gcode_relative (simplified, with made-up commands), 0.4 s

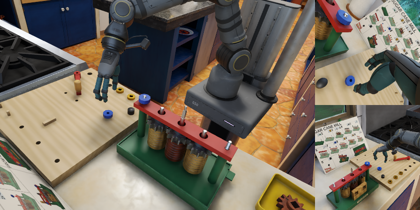R 540 -140 117, 0 0 -100, 91 41 0, 50, tips 13 8 105, 18 71 105, 3 70 105. Base. Camera 846 267 471, -63 -48 -61, -67 74 11

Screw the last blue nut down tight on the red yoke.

G91 G1 X0.6 Y0.2 Z-17.3 A0.0 B0.0 C0.9 S50.0
